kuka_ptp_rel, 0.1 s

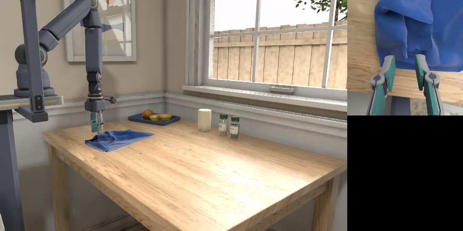R joints -14 45 -3 139 -29 -4 28, 361 45 64, 0 0 -100, 22 -98 0, 29. Camera -161 -1115 381, 62 76 -20, 77 -63 0

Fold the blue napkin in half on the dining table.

PTP_REL {A1 -1.42, A2 1.30, A3 -1.30, A4 -0.39, A5 -3.90, A6 -1.26, A7 4.44}
